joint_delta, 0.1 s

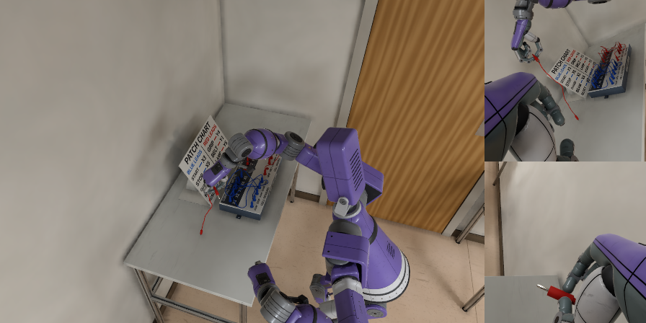R joints 139 1 -71 58 86 -83 6, 558 110 450, 14 -11 -98, 62 78 0, 1, tips 17 34 107, 19 55 108, 7 45 64, -10 43 57. L joints 103 112 -41 106 145 -86 -40, 288 381 415, 16 -22 -96, -59 76 -27, 10, tips 18 -29 106, 18 -65 107, 6 -43 75, -10 -40 66. Torso joints 441. Base. Camera 158 894 1466, 25 -67 -70, -94 -34 -1

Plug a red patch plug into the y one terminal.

R500501500501500500501499t500503499i501495497m500500500r500500500 L500501500500500500500499t499500500i500500500m500500499r500500500 B500500500
